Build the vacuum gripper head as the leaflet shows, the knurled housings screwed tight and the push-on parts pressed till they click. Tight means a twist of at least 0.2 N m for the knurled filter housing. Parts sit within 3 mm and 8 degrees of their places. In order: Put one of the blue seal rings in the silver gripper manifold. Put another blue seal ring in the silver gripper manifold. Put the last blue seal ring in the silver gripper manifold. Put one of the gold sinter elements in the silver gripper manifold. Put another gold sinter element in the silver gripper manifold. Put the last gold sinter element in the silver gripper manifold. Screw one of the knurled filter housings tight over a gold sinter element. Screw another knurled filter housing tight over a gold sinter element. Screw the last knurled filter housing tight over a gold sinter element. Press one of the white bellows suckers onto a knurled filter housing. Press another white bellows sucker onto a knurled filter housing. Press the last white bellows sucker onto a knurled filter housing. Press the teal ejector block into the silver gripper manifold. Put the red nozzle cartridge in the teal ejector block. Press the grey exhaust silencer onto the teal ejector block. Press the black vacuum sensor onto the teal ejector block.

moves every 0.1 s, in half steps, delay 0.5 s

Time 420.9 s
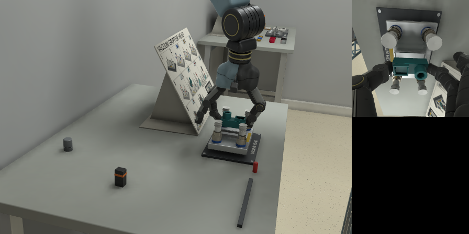C521 R545601517503599515404499529065t500454675i530595676m500543678r470595676e499439560

R501504498
R503508499
R502510501
R500510500
R500510500
R500510500
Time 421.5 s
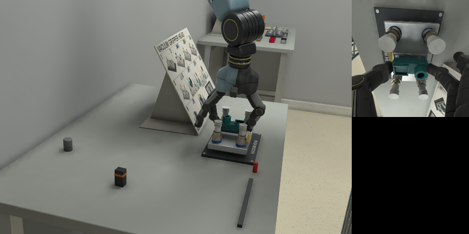C521 R545603517503599515404499529065t500454675i530595676m500543678r470595676e499442560

R500510500e504514505
R501514498
R501514498
R501512498
R500500500
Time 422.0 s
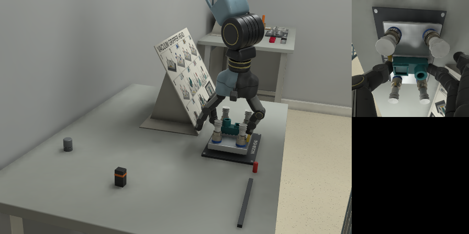C521 R545606517503599516404499529065t500454675i530595676m500543678r470595676e499444560

hold
hold
R499500497
hold
hold
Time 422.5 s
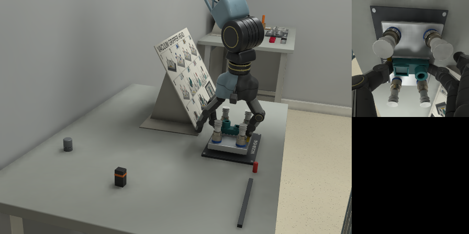C521 R546607518503599516404499529065t500455675i530595676m500543677r470595676e499447560

Rt500527494m500459488
Rt500513498m500479496
R499498497t500499500m500499500
Rm500501500
hold
Rt500499500
R500494500m500501500
R500486500t500495500i500504498m500504500r500504498
R500474500t500492500i500515492m500507500r500516491
R500460500t500486501i500529481m500502500r500529481
R502450497499498502500t500498501i500520487m500487499r500520487
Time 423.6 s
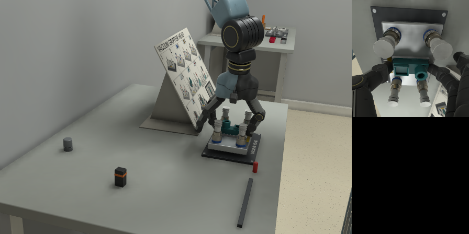C521 R545607517503599516404499529070t500453675i530595676m500546678r470595676e499446560

R511448476498496503500t500490500i500515489m500501500r500514489e500468500
R523454451496496502500t500497500
R535470425493494503500t500500499
R541488409491492506500t500506500
R542498400490490508500e485572457
